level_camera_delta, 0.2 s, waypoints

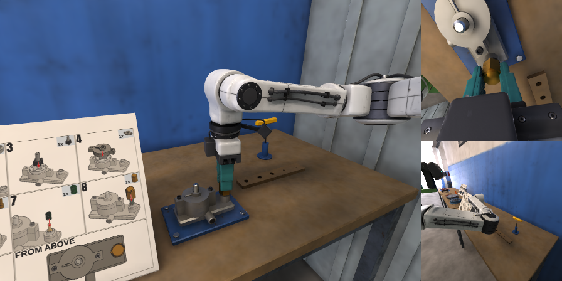R 30 282 434, 0 100 0, -17 0 99, 26. Base. Camera 364, -1 37 93, 100 2 0

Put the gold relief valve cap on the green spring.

R500501500500545500474 B500500500
